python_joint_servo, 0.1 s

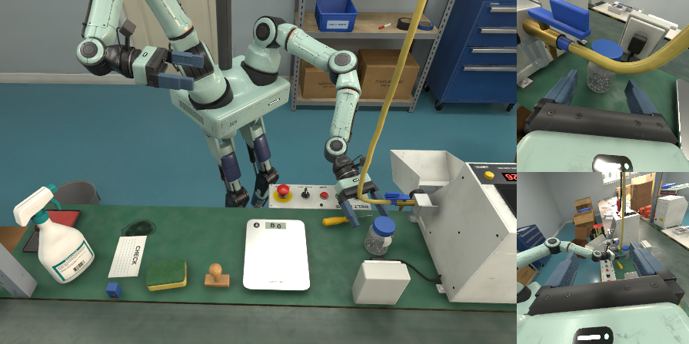R joints 21 -15 -40 121 62 90 53, 247 -347 436, 74 66 -12, 67 -75 -2, 94. L joints 8 86 43 71 7 -36 107, 654 -104 66, 86 -35 -37, -38 -93 0, 87. Torso joints 340. Camera 865 -725 796, -53 50 -69, 69 73 0
right.servo_j([0.365, -0.268, -0.704, 2.111, 1.078, 1.564, 0.928])
right.gripper.move(0.094)
left.servo_j([0.138, 1.508, 0.750, 1.233, 0.114, -0.623, 1.864])
left.gripper.move(0.087)
torso.move(0.340)

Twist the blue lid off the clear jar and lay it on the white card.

left.servo_j([0.064, 1.610, 0.757, 0.975, 0.079, -0.500, 1.866])
